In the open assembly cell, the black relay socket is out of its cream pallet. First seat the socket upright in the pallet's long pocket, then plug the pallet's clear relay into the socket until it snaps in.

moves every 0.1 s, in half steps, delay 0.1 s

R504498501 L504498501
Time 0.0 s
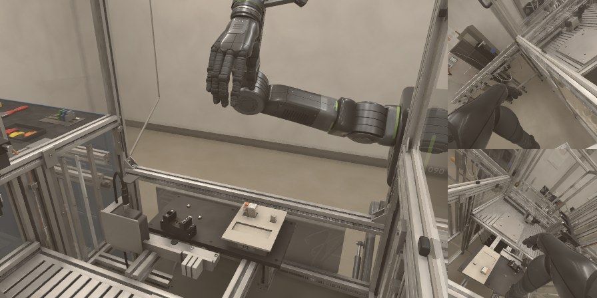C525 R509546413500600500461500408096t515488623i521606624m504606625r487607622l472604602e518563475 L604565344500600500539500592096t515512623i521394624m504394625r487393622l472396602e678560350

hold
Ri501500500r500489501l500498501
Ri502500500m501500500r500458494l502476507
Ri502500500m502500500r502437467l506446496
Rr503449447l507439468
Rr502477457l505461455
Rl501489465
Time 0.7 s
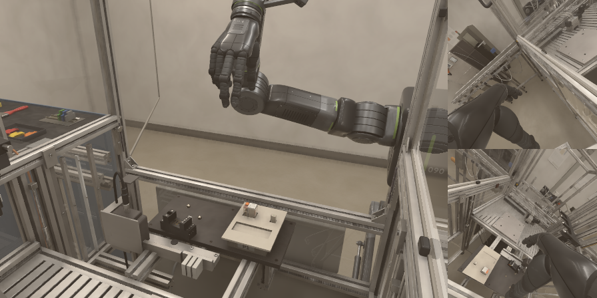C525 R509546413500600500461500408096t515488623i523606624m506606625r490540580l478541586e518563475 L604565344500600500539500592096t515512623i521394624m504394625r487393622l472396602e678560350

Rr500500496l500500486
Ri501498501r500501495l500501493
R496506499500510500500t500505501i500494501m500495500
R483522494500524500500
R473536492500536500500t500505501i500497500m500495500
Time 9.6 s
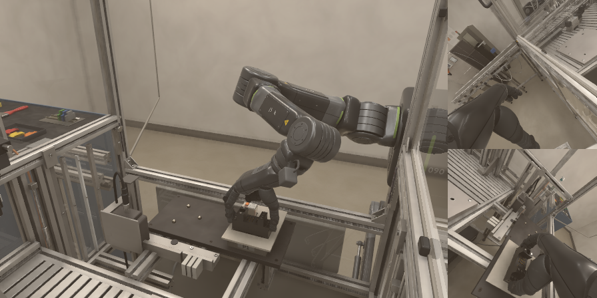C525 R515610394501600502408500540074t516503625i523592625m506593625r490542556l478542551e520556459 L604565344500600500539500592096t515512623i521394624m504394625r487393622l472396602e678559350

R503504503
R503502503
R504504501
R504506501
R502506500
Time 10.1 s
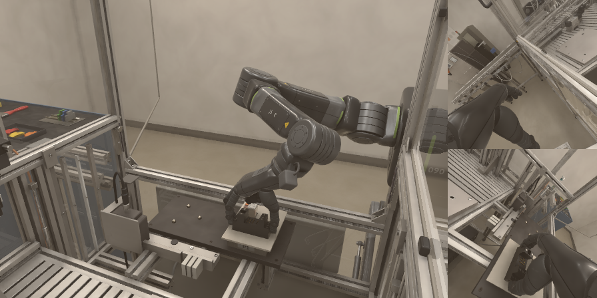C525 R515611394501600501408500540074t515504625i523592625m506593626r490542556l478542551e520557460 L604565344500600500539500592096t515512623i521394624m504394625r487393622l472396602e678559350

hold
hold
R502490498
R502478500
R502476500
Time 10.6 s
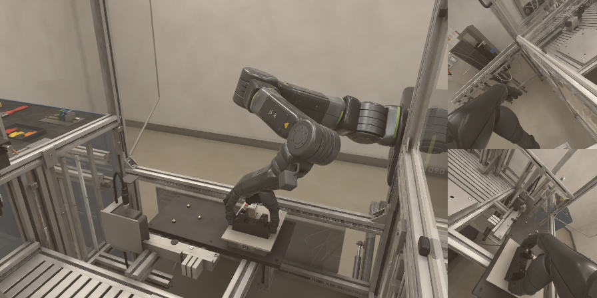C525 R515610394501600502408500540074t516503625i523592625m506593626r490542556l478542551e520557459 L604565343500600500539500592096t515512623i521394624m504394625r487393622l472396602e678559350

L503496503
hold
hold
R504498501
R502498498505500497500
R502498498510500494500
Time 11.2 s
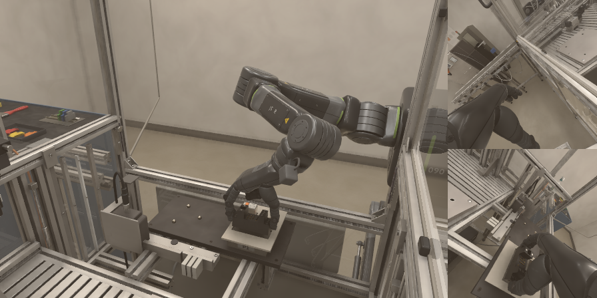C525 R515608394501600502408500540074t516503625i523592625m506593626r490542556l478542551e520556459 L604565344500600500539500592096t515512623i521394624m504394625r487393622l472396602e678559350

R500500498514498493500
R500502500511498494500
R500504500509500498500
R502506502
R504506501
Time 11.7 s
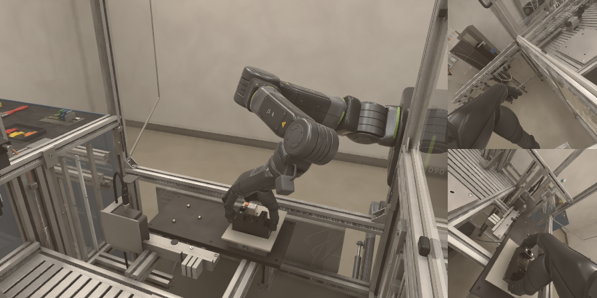C525 R514609394505599510408501539074t516503625i523592625m506593626r490542556l478542551e521556456 L604565344500600500539500592096t515512623i521394624m504394625r487393622l472396602e678559350

R504506501
R502504500
R502502500
R504502501
R504504501
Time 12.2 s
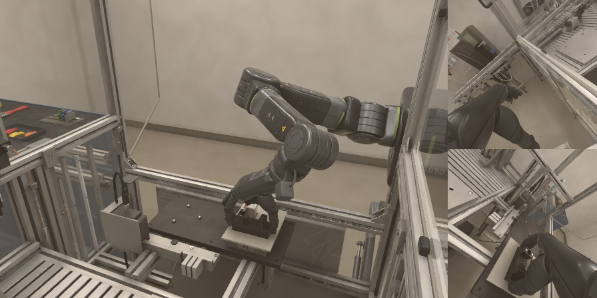C525 R514611394505599511408501539074t516503625i523592625m506593626r490542556l478542551e521556456 L604565344500600500539500592096t515512623i521394624m504394625r487393622l472396602e678559350

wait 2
Rt500512500i500493501m500494500r500501500
Rt500504500i500498500m500498500
Rt500499500i500501500m500501500r500499500
Rt500499500i500501500m500501500r500499500
Rt500498500i500502500m500502500
Rt500498500i500502500m500503500
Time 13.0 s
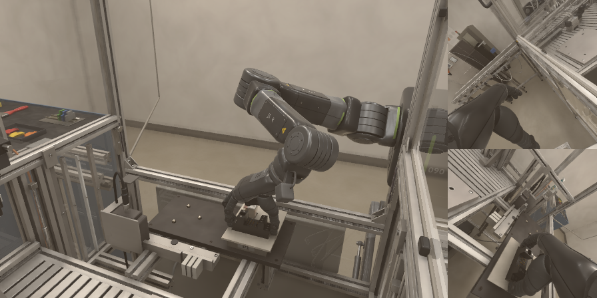C525 R515612394505599510408501539078t515501624i524594625m506594625r490542556l478542551e521557456 L604565344500600500539500592096t515512623i521394624m504394625r487393622l472396602e678559350

Rt500494500i500505500m500506500r500500501l500499501
Rm500504500r500498503
Rr500499506l501498505
Rl501499504
R504494501r500500503l501498504
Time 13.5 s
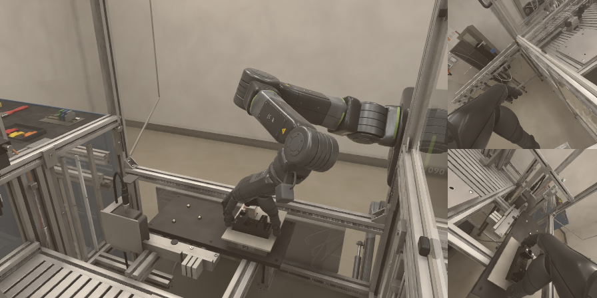C525 R515612394505599510408501539089t515495624i524599625m506599625r490540561l478540554e521557456 L604565344500600500539500592096t515512623i521394624m504394625r487393622l472396602e678559350

R504474501r500500502l501499503
R503452505t500503500i500496500m500498500r500500504l500500504
R502440521495500503500t500509500i500491500m500492500e502482529
R503446542491500504500t500512500i500487500m500488500e498486555
R503464560489500506500t499512500i500487500m500488500e495498572
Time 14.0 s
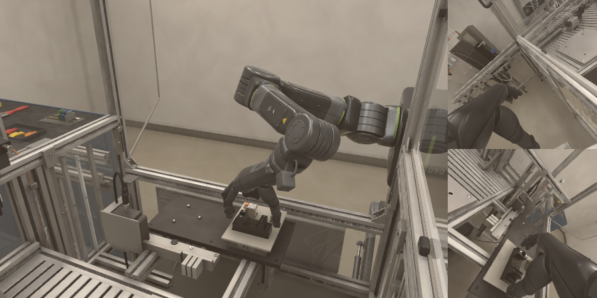C525 R515604396504600509408500539078t516501624i524593625m506594625r490540566l479539560e521554461 L604565343500600500539500592096t515512623i521394624m504394625r487393622l472396602e678559350

R503484564489500506500t499512500i500487500m500488500e494508576
R502502556491500504500t500512500i500488500m500488500e494516566
R503510542493500505500t500510500i500495500m500489500
R503510523t500502500i500495500m500495500
R502502509498500502500t500502500m500497500
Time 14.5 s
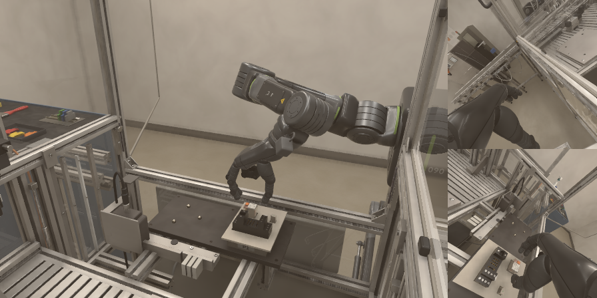C525 R515603408500600501408500539043t515518624i524576625m506575626r490541566l478539560e519557474 L604565344500600500539500592096t515512623i521394624m504394625r487393622l472396602e678559350

Rt500500499i500499500
R504496501t500507499i500498500m500496499r500500499l500500499
Rt500499500i500501500m500499500r499500500l501500500
Rt500505500i500497500m500497499r500500499l500500499
R502500500t500499500i501500500m500501500r500500501l501500500
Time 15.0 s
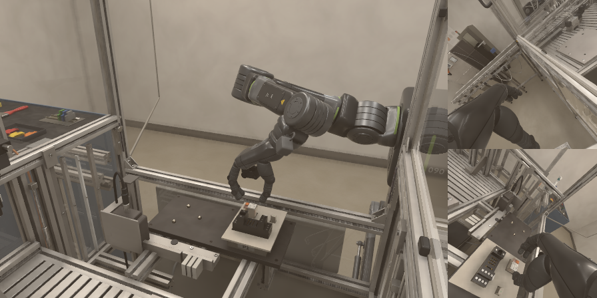C525 R515603408500600500408500539038t515520624i524573625m506572625r490541566l479539559e519558474 L604565344500600500539500592096t515512623i521394624m504394625r487393622l472396602e678559350

R502514502i501500500
R502528502i500501500
R502534502
R502528502
R502516500
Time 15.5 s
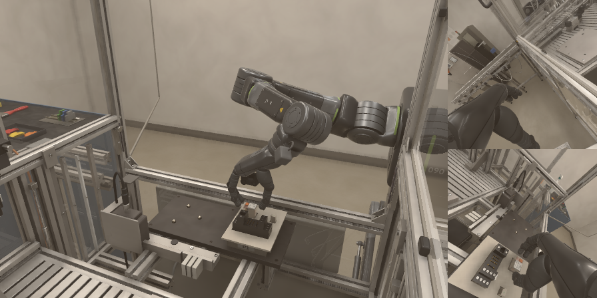C525 R514609409500600500408500539038t515520624i524573625m506573625r490540566l479539559e519560475 L604565344500600500539500592096t515512623i521394624m504394625r487393622l472396602e678559350

hold
hold
Rt500502500i500498500m500498500
Rt500507500i500492500m500492500
Rt500511500i500488500m500489500
Rt500510500i500488500m500488500
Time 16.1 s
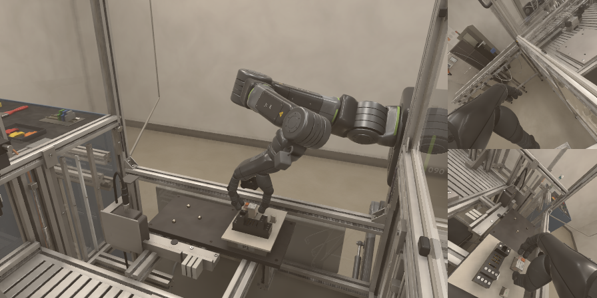C525 R514610408500600500408500539029t515524624i524568625m506568625r490540566l479539559e519560474 L604565344500600500539500592096t515512623i521394624m504394625r487393622l472396602e678559350

Rt500501501i500499500m501500500
Rt501511497i499496498m500496498r500500498l500500499
Rt503525492i498490496m499491495r500500497l500500497
Rt504533486i497484494m499485493
Rt504531487r500500497l500500497
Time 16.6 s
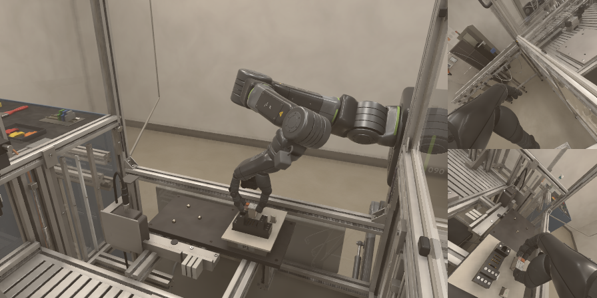C525 R514610408500600500408500539022t515528624i524565625m506565625r490540564l479539558e519560474 L604565344500600500539500592096t515512623i521394624m504394625r487393622l472396602e678559350

Rt503532487i497481494m499482493r500500497
Rl501501498
Rr500500497l501501498
hold
Rr500500497l500500498
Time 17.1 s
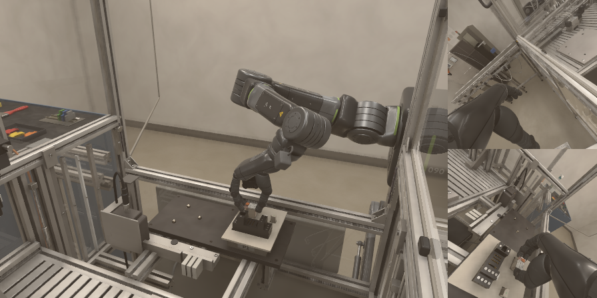C525 R514610408500600500408500539022t515528624i523565626m506564626r490540560l479540554e519560474 L604565344500600500539500592096t515512623i521394624m504394625r487393622l472396602e678559350

R503488503
R503472503r499501498l500500498
R502450500e506480499
R502434498502498500500e513462499
R503432484r500501499l500501499e517448487
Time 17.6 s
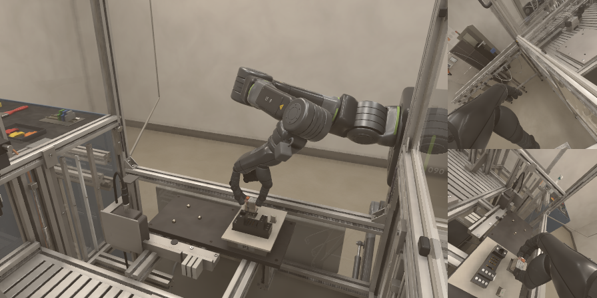C525 R514602408500600500408500539022t515528624i523565626m506564626r490541557l479540552e520557475 L604565344500600500539500592096t515512623i521394624m504394625r487393622l472396602e678559350

R504444464502498502500e517450469
R503462447500498502500e516456452
R502482441500498502500r500501499l500501500
R503498447500498502500
R505510460
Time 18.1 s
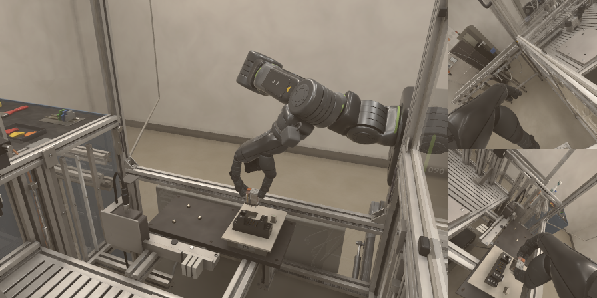C525 R514595397499600501407499537022t515528624i523565626m506564626r490542556l478542551e523547465 L604565343500600500539500592096t515512623i521394624m504394625r487393622l472396602e678559350

R503510476
R502504490
R502498498
hold
hold
R504500501
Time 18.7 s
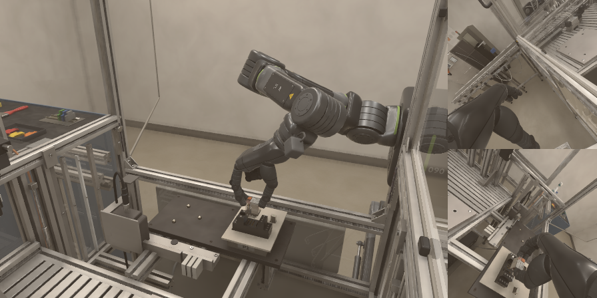C525 R515597394499600501407499537021t515528624i523565626m506564626r490542556l478542551e524547462 L604565344500600500539500592096t515512623i521394624m504394625r487393622l472396602e678559350

R504504499498498502500
R504508501
R502508500
R502508502
R502510500
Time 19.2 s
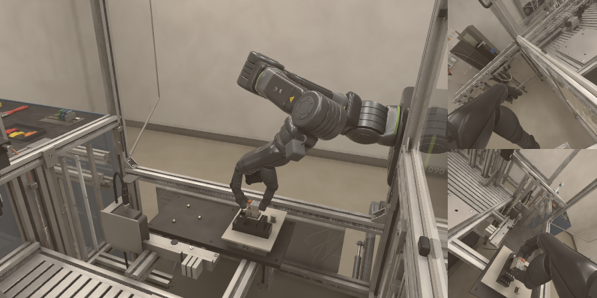C525 R515599394498600500407498536021t515528624i523565626m506564626r490542556l478542551e523548462 L604565344500600500539500592096t515512623i521394624m504394625r487393622l472396602e678559350

R504512501
R504514501t502532487i499482494m499483492
R504516501
R502520500
R502520500
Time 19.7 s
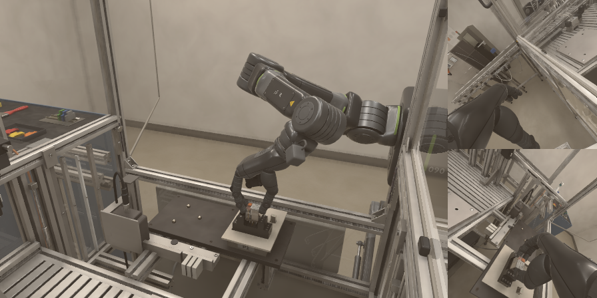C525 R515601394498600499407498536021t514528624i525564626m506564625r490542556l478542551e523549461 L604565344500600500539500592096t515512623i521394624m504394625r487393622l472396602e678559350

R503516503
R503514503
hold
R502514500502500498500
hold
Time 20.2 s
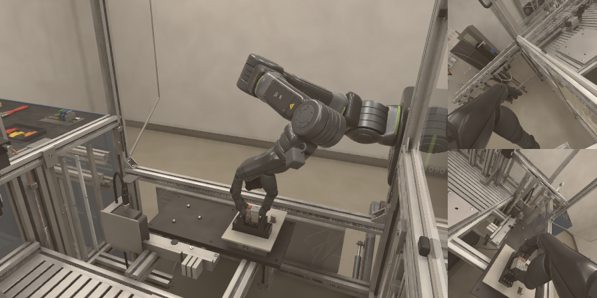C525 R515602394497600499407498536021t514528624i525564626m505564625r490542556l478542551e523549461 L604565344500600500539500592096t515512623i521394624m504394625r487393622l472396602e678559350

hold
R503508503
R503504503t503525492i498487496m500487495
Rt501509498i499496499m500495499
R503504503t500499500i500501500m500501500
Rt500499500i500501500
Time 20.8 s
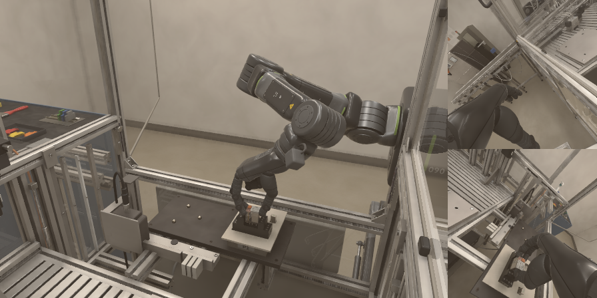C525 R514602394498600500407498536023t514527624i524564626m506565626r490542556l478542551e523549461 L604565344500600500539500592096t515512623i521394624m504394625r487393622l472396602e678559350

Rt500499500i500502500m500502500
Rt500498500i500502500m500502500
Rt500496500i500506500m500505500r500499501l500499501
Rr500497503l500500503
Rt501499500i499503500r500498506l500499504
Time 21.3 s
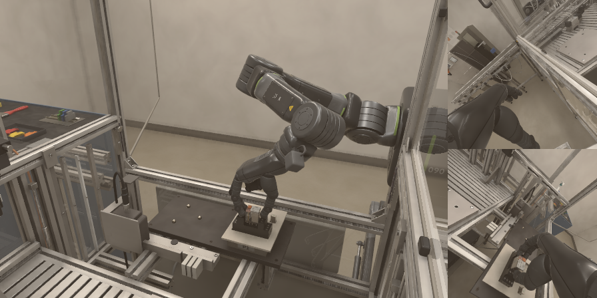C525 R515603394498600500407498536032t514523624i525570626m506570626r490542557l478541551e523550461 L604565344500600500539500592096t515512623i521394624m504394625r487393622l472396602e678559350

Rl501497504
R502494500r500500503l501498505
R504480501500504498500r500500502l500500503
R506466499499506496500t500503500i500495500m501497500r500500504l500500503
R506466499t500508500i500490500m501491500e509484498
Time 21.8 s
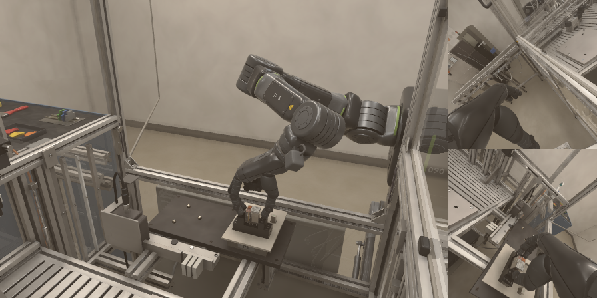C525 R515601394499600500407499538034t515523624i524571626m506571626r490540563l478540558e523549461 L604565344500600500539500592096t515512623i521394624m504394625r487393622l472396602e678559350

R504478499t500512500i500487499m500487499
R502490500t500511500i500493499m500489499
Rt500503500i500495500m500494500
R502502502t500503500
R503510503t501505498i499496499m500498499
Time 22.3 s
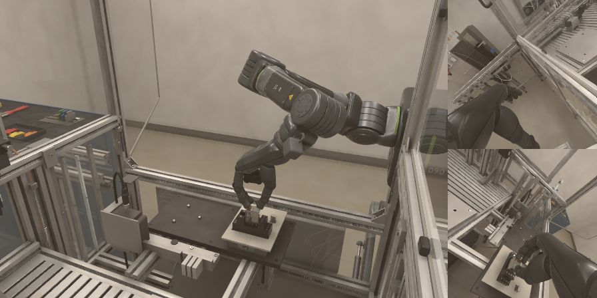C525 R515597394500600500408500539009t515534624i524559626m507558625r490540566l478539559e524547461 L604565344500600500539500592096t515512623i521394624m504394625r487393622l472396602e678559350

R503514503t500501500i500499500m500499500
R504516501t500503499i500498499m500498499
R504522501t501508498i499495499m499495499r500501498l501500498
R504528501t502514495i499493497m499493497r500500497
R505532503t501506498i499495499m500497499r500500497l501501497
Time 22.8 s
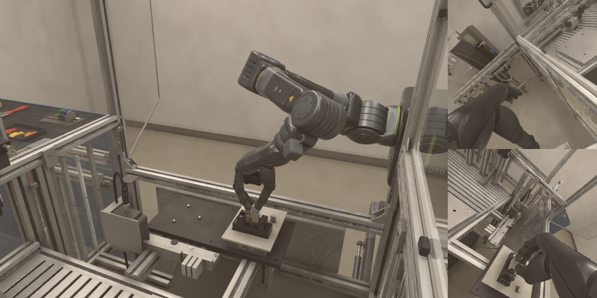C525 R515598394499600499408499539000t516541623i524556625m506553624r490540565l479539558e523548461 L604565344500600500539500592096t515512623i521394624m504394625r487393622l472396602e678559350

R507534504503500497500t499493503i500501501m501505502r500500502l500500502
R509538504i500503501m501507503r500500502l500500502
R507538504t499494502i500502501m500507503
R505536505t499494502i500503501m500507503r500500501l500500501
Rt499492502m500507503
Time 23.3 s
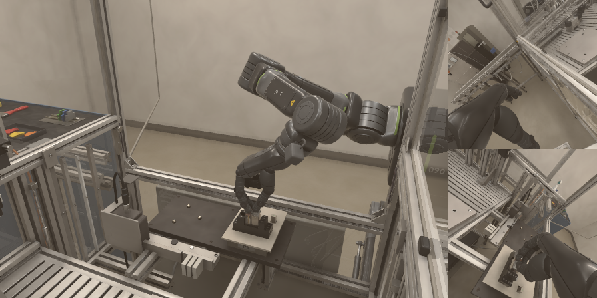C525 R515600394498600498408498539000t516542623i524556625m506554624r490540565l479539559e523549461 L604565344500600500539500592096t515512623i521394624m504394625r487393622l472396602e678559350

Rt499491502m501507503
Rt499490503i501503502
Rt499489503
R504524501t499488503i501504502m500507503
R504502499t499487503i501505502m500506503
R502476498t499481503i501512502m500512503
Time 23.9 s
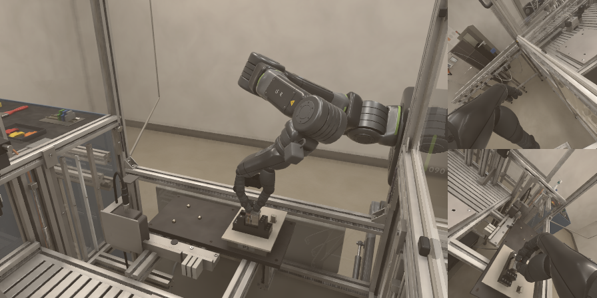C525 R515600394498600499408499539002t515540624i523555625m506558625r490540566l479539560e523549461 L604565344500600500539500592096t515512623i521394624m504394625r487393622l472396602e678559350

R502446500t499476501i501520501m500518502e510478502
R505422505t500486499i500518499m500517499e515468505
R510416512t500490499i499514499m500512498e515468507
R510428512t501496499i499507499m500505498e515472507
R506438511i500502499e515472507
